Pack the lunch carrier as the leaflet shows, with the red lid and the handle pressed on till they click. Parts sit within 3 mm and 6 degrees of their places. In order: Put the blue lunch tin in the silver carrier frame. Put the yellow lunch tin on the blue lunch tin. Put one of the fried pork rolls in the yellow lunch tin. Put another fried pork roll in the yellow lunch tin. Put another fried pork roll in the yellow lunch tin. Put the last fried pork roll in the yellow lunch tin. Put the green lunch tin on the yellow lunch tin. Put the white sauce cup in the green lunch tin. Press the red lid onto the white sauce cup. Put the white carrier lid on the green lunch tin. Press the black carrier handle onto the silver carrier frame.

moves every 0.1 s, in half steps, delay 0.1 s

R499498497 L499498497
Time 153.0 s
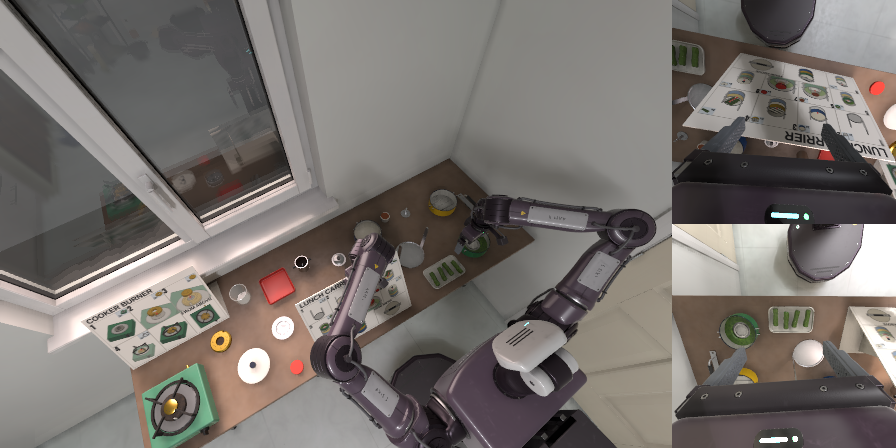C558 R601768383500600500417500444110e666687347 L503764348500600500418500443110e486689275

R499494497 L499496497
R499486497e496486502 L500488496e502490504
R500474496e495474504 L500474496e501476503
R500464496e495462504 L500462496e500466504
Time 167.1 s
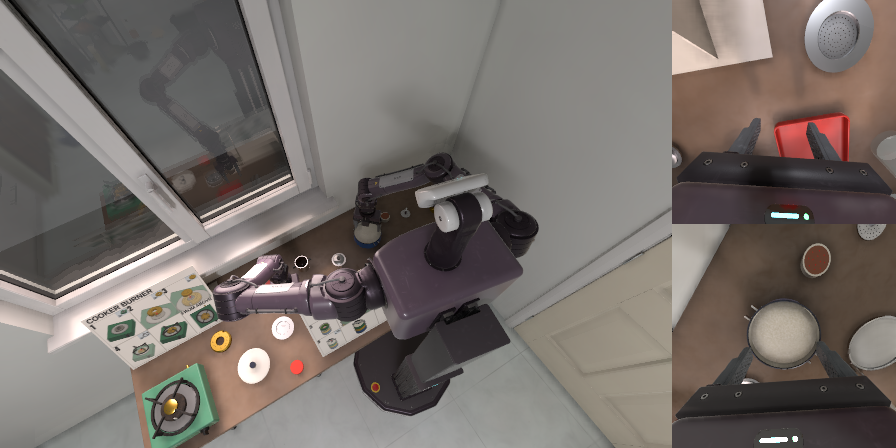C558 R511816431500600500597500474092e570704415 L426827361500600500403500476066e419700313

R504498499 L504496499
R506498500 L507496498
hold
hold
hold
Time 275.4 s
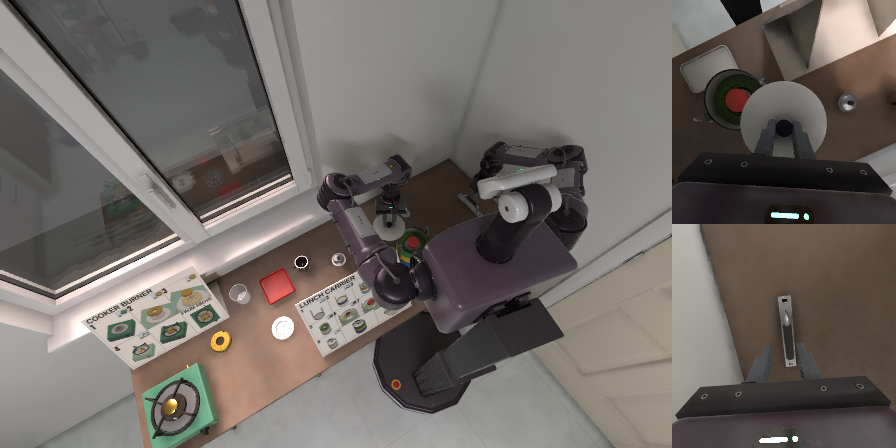C558 R641818469500600500412500452035e663702413 L533781413500597475400500502023e487681380

hold
hold
hold
hold
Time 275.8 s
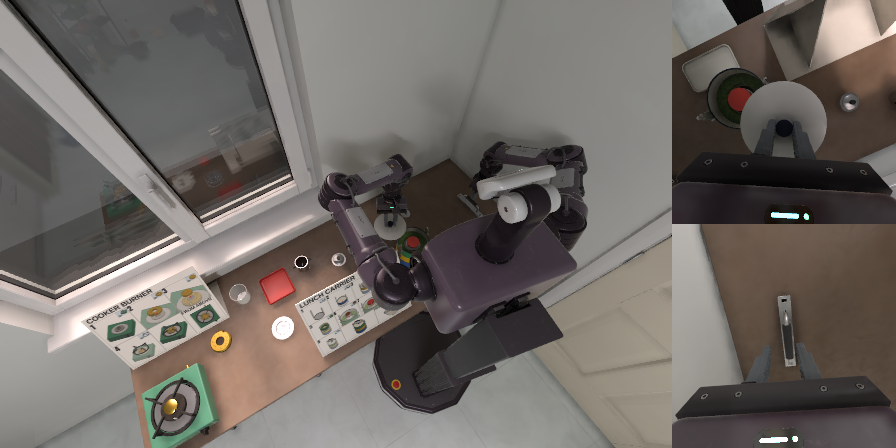C558 R641818469500600500412500452035e663702413 L533781413500597476400500502023e487681381

L497498497
L495498495
hold
hold
hold
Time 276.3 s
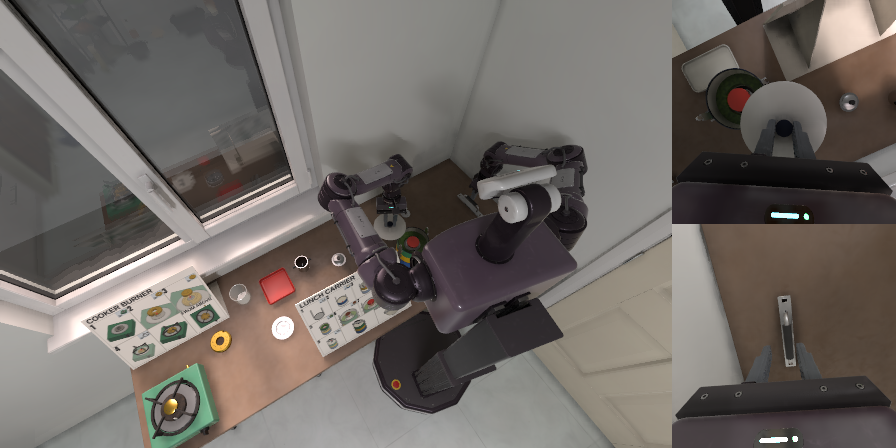C558 R641818469500600500412500452035e663702413 L533781413500597476400500502023e487681380

L514500493
L535500486
L555500479e533504515
L566500476e541504517
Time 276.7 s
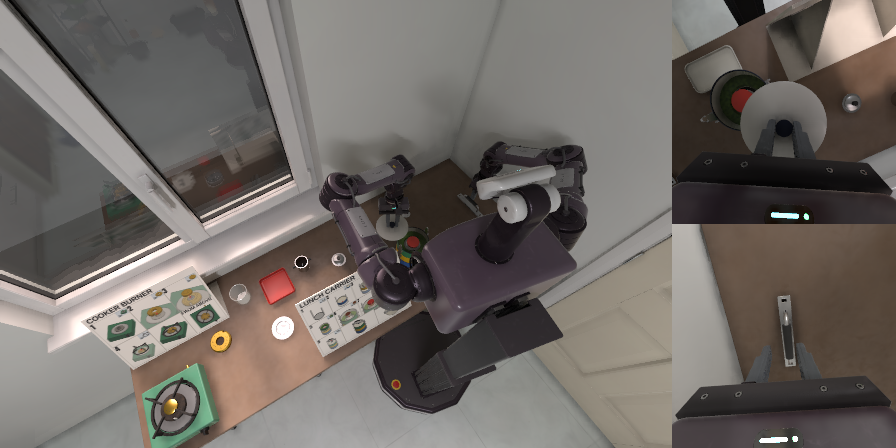C558 R641818469500600500412500452035e663702413 L536782412500597476400500502023e489682381

L572502475
L570504475
L557508479
L541514484
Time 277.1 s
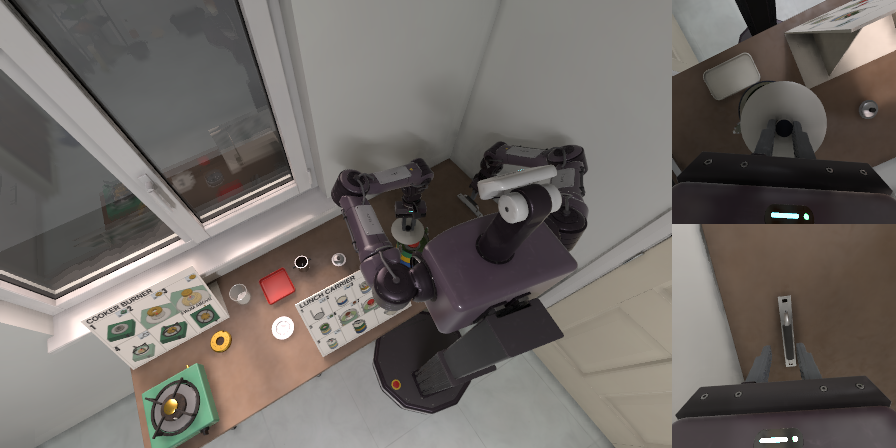C558 R641818469500600500412500452035e663702413 L552782407499597476400500502023e497684385

L521524489
L505534495
L499540498
L497540497
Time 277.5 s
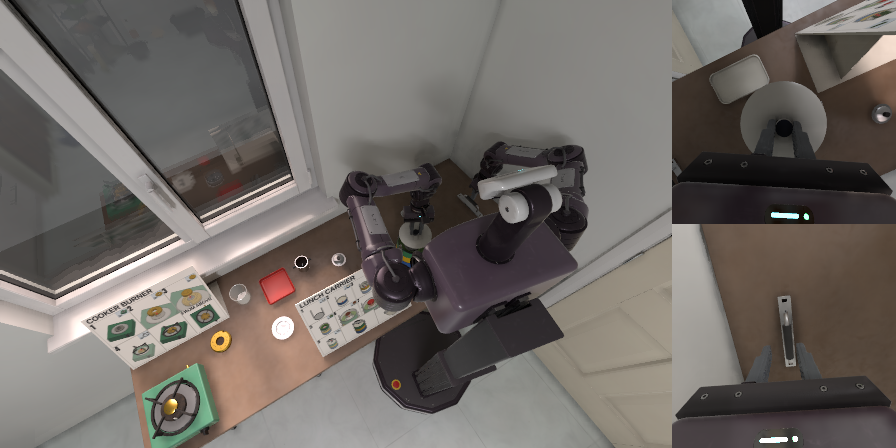C558 R641818469500600500412500452035e663702413 L558788405500597476400500502023e502688386

L499536496
L499530496e512514501
L499524498e514506502
L499518498500500500514e512508501
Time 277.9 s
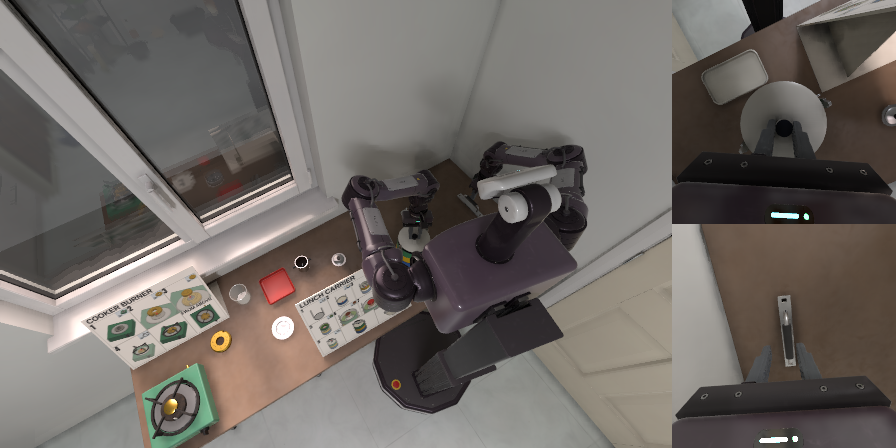C558 R641818469500600500412500452035e663702413 L558796405500597476400500502023e504693386

L497510497500500500513e504512499
L499504498e506508501
hold
hold
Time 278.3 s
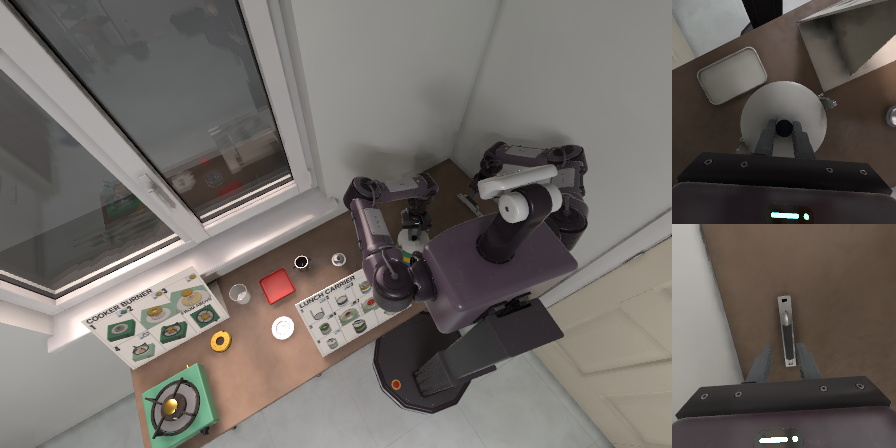C558 R641818469500600500412500452035e663702413 L558799405500597475400500502023e504694387

hold
hold
hold
R490506499500498500500 L497482497
R482516499 L497464497
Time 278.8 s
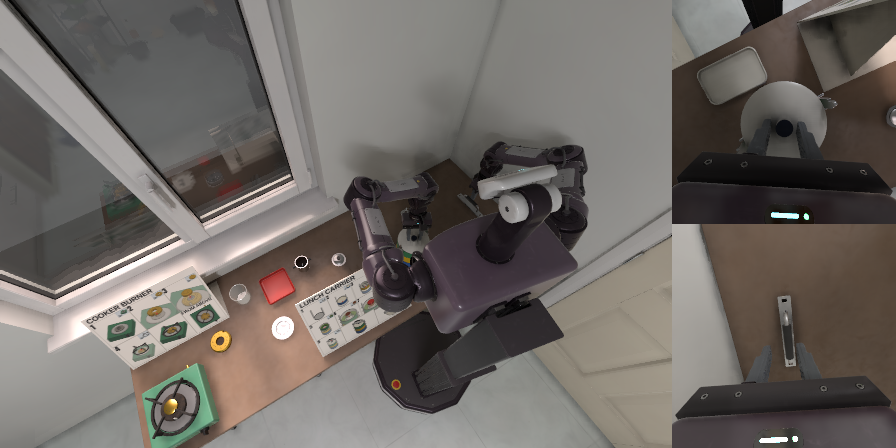C558 R641818469500600500412500452035e663702413 L558799405500597475400500502036e505694387

R486530498500498500500 L497452497
R494538499 L499448496
R499536496 L492454492
R499526496502500500465 L481462487
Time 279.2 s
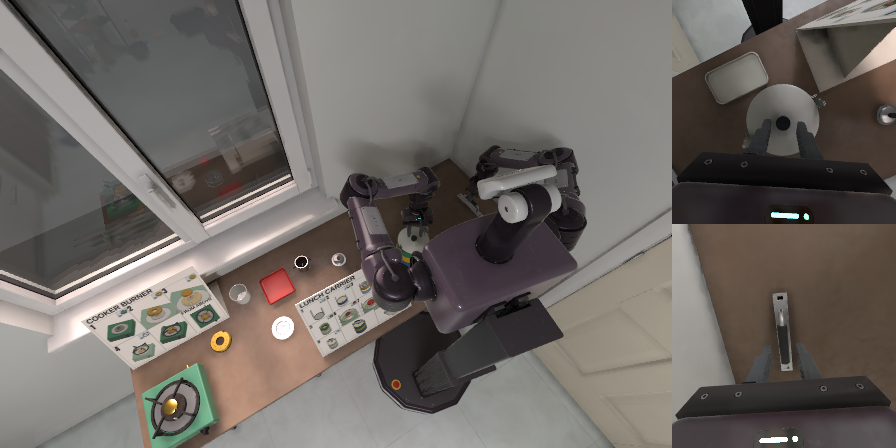C558 R639825469500600500413500450035e658706414 L558790405500597476400500502036e502689386

R499514498 L463460476e460472488
L444456467e445460480
L431452462e443442471
L425450456e435446463
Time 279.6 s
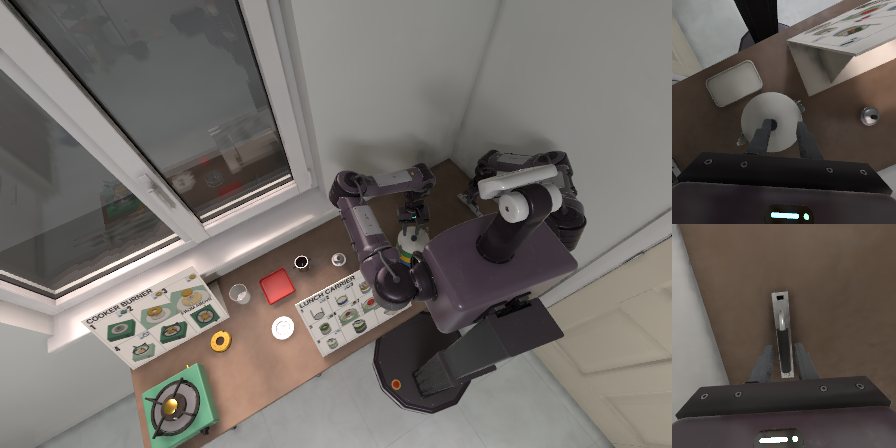C558 R639829469500600500413500450023e656709414 L550781401500597476400500502036e492682383

L423452454e431462456
L421454455e431462447
L416458456e443452442
L418460456e446454437
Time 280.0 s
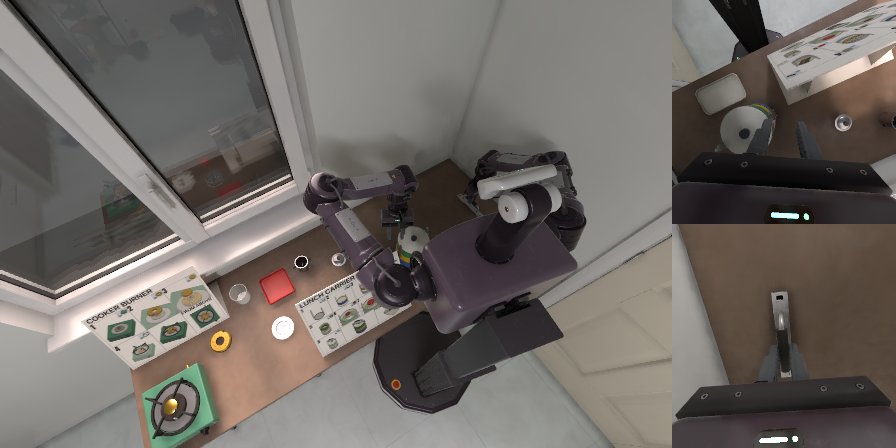C558 R639829469500600501413500450015e656709414 L533771392500597476400500502036e476672372

L426464458e450468438
L435470463
L451476473
L468484481
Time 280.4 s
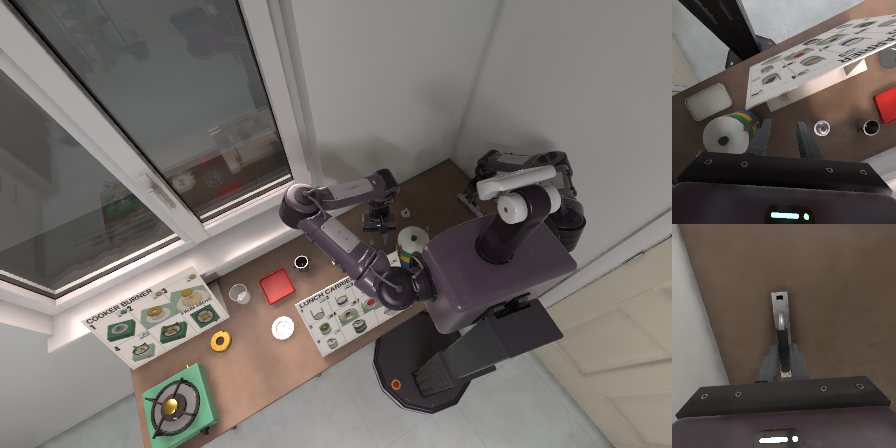C558 R639829469500600501413500450015e656709414 L517763383500597476400501502036e464664357

L484490490
hold
hold
hold
